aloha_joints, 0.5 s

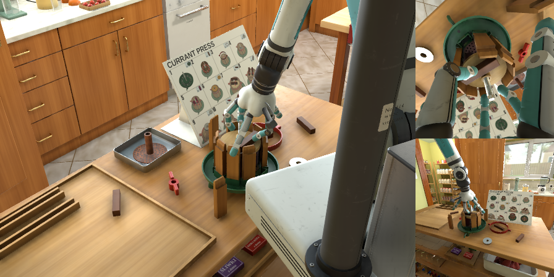R joints 3 25 128 42 15 -72, 538 15 180, 29 15 -95, 83 45 32, 55, tips 0 -36 147, 112 -36 130, 21 28 146, -21 29 147, -113 -37 129. Torso joints 830. Base. Camera -372 504 847, 77 -32 -56, -40 -92 -3
[0.060, 0.437, 2.228, 0.739, 0.255, -1.256, 0.35, 0.000, -0.036, 0.147, 0.112, -0.036, 0.130, 0.021, 0.028, 0.146, -0.021, 0.029, 0.147, -0.113, -0.037, 0.129, 0.830, 0.000, 0.000, 0.000]

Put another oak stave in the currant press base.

[-0.043, 0.268, 2.260, 0.266, 0.394, -0.638, 0.32, 0.000, -0.032, 0.147, 0.112, -0.036, 0.130, 0.019, 0.026, 0.146, -0.019, 0.026, 0.147, -0.113, -0.037, 0.129, 0.830, 0.000, 0.000, 0.000]
